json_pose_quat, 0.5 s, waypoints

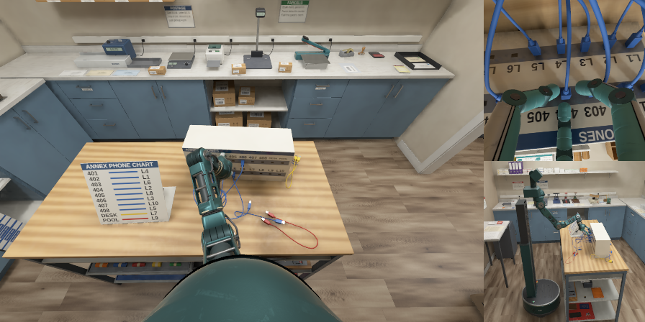R 642 88 166, 70 2 -71, 41 80 43, 25, tips 0 -16 152, 22 13 153, -18 10 153. Base. Head 0 50. Camera 107 0 833, 64 0 -77, 0 -100 0
{"arm": {"position": [0.642, 0.088, 0.166], "rotation": [0.357, 0.287, 0.880, 0.126], "gripper": 0.025, "thumb": [0.000, -0.016, 0.152], "index": [0.022, 0.013, 0.153], "middle": [-0.018, 0.010, 0.153]}, "base": [0.000, 0.000, 0.000], "head": [0.000, 0.872]}

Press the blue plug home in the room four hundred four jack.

{"arm": {"position": [0.642, 0.088, 0.164], "gripper": 0.011, "thumb": [0.000, -0.008, 0.152], "index": [0.010, 0.006, 0.151], "middle": [-0.017, 0.010, 0.153]}, "base": [0.000, 0.000, -0.001]}
